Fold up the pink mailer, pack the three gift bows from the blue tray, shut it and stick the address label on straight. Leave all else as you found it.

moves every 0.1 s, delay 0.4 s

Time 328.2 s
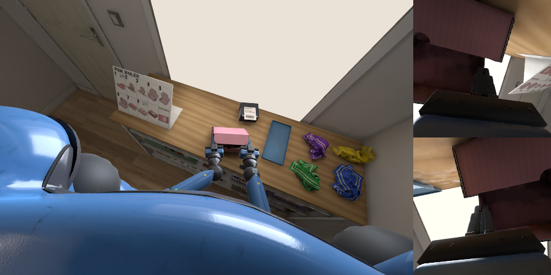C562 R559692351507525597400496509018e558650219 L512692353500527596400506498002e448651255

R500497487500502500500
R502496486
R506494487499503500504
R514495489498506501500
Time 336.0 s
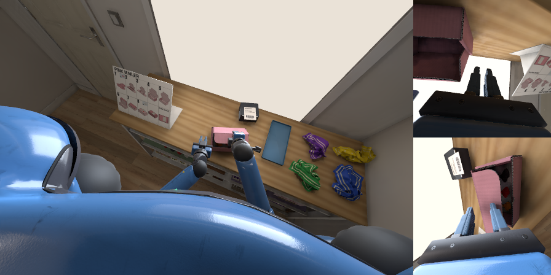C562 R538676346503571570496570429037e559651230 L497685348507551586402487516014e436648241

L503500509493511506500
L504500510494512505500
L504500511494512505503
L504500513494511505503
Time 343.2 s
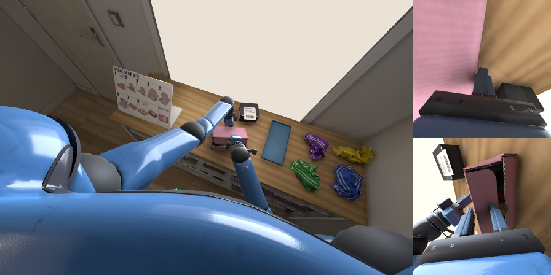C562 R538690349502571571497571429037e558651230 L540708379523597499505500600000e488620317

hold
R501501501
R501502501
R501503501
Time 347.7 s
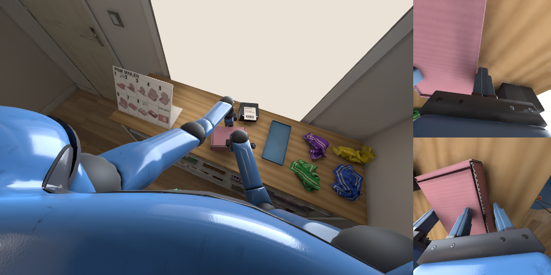C562 R538704343501596526495526404050e554650250 L540708379522597499505500600000e488620316

R502482499502500500492 L500485502
R505483501505502499500 L500485501
R507484503508503499489 L500486500500500501500
R509484504509503499500 L500486499500500504500
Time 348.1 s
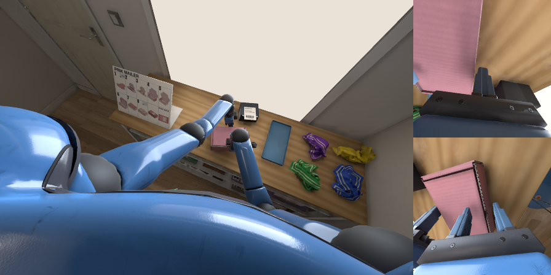C562 R538698343501596527495527404050e554650249 L540704380523597499505500600000e487622316

R511484504509503499497 L500486497500500506500
R514485505510503498500 L500486495500500506500
R516486506510503498497 L500487493500500506500
R517487507509504499500 L500487491501500506500
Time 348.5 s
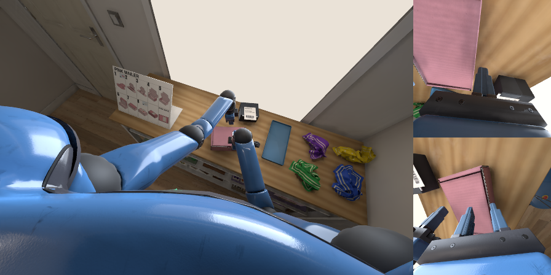C562 R541691344503593537492537407038e555650245 L540697380520598499505500600000e487623314

R519488508509504499497 L500488489500500506500
R521489509510503499500 L501489488500500506500
R522492509509503499500 L501488488500500506500
R520494508508502499500 L501491488500500505500
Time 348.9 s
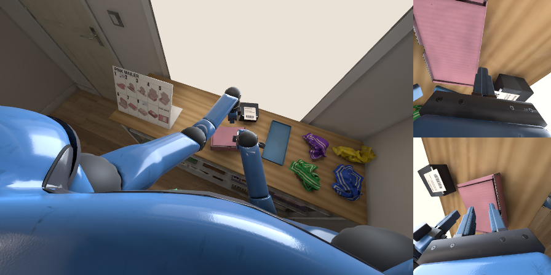C562 R547685346507588548489548413032e556651241 L540692378512599500505500600000e488623313

R516495507506502499500 L501493490500500504500
R511497505504502499500 L500496492500500503500
R507498503503501499503 L500497495
hold
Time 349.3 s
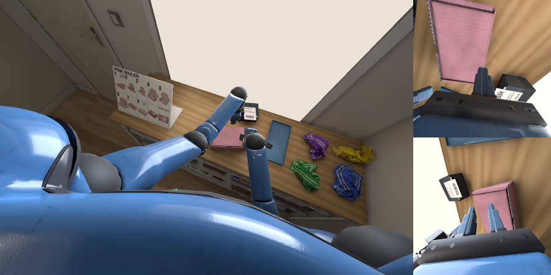C562 R557681351510579560486561422029e557651237 L540687372503600500505500600000e490626309

R501500500
R500500500
R500500500500500500503
R500499500500500500494
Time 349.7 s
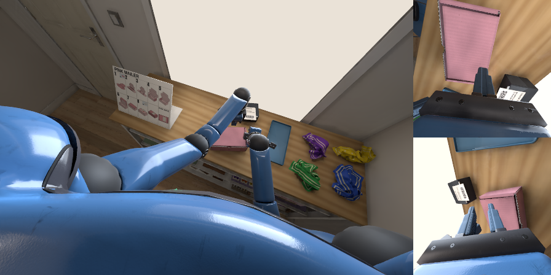C562 R561680352512576563485565425029e557651237 L540685370500600500505500600000e491627307

hold
hold
R500500500500500500504
hold
hold
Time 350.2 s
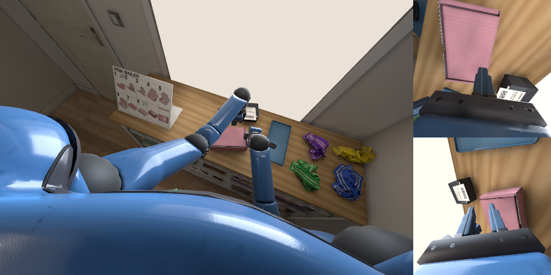C562 R561680352512576563485565425032e557651237 L540685370500600500505500600000e491626307

R501500501
R504499504502502499500
R509499508504503498500
R513498512506504498500
R518497516508505497500
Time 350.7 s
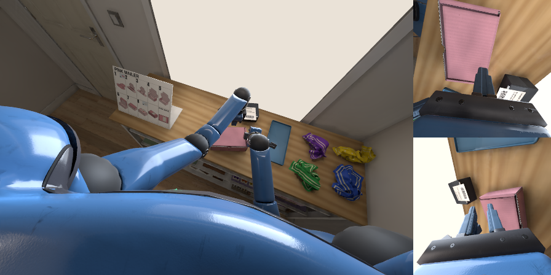C562 R561680352512576563485565425026e557651237 L540685370500600500505500600000e491626307

R522496520510506496500
R525495522512506496500
R527493523513506495500
R528492523514506494500
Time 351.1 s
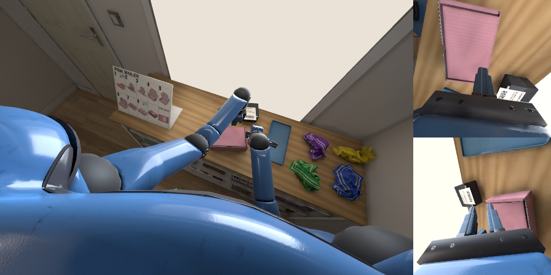C562 R566679357517571568483570431026e557651238 L540685370500600500505500600000e491626307

R528490524516504493500
R526489524517502493500
R523489523517500493500
R519489521516497493500
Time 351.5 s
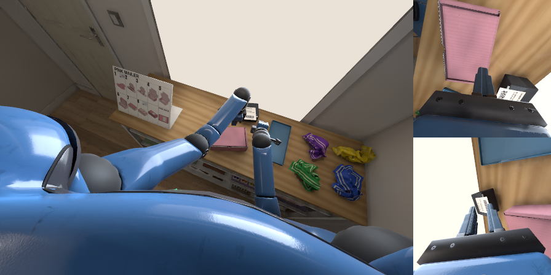C562 R577677367528557577482582446026e558651241 L540685370500600500505500600000e491626307

R513490519515495493500
R508492518515492494500
R503496515513489495500
R498500512510488496500
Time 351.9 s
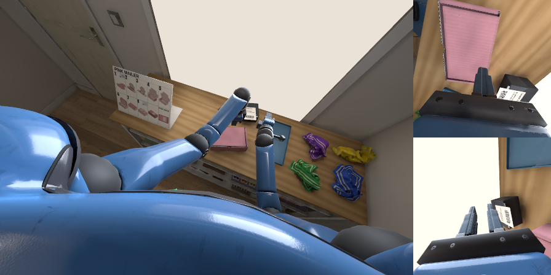C562 R589672379534530589492595471026e559650247 L540685370500600500505500600000e491626307

R492503510508486497500
R488507507507484498500
R486510503504483500500
R484513500502484501500
